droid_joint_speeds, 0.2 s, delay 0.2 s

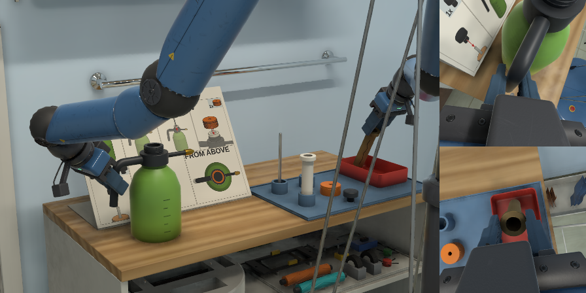R joints 46 20 69 27 -61 -47, 547 -571 147, 61 -7 -79, -11 -99 0, 37. L joints 15 28 49 45 -83 -104, 602 192 129, 15 -69 -71, -98 -18 -3, 22. Torso joints 830. Base. Camera -645 895 594, 76 -60 -26, -62 -78 -1

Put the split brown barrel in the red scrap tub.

[0.12, -0.16, -0.01, 0.10, 0.09, -0.21, 1.00, -0.01, 0.01, -0.03, 0.00, 0.01, 0.00, 1.00, 0.000, 0.000, 0.000, 0.00]
